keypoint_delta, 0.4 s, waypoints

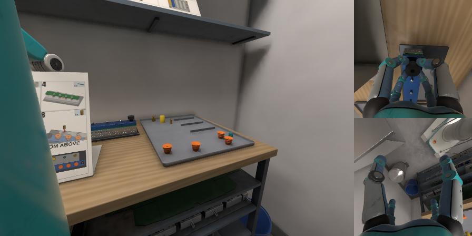R 400 74 7, 0 100 0, -64 0 77, 126, tips 0 -73 123, 72 0 123, 0 72 123, -72 0 123. L -446 155 494, 0 100 1, -95 0 32, 25, tips 0 19 122, 19 0 122, 0 -19 123, -19 0 122. Base. Head 50 15. Camera 1117, 0 26 97, 100 0 0

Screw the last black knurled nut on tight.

R500500499500500501500500501t500500500i500500500m500500500 L500498500533500512467500485t500492496i487500494m500513494r512500494 B500500500
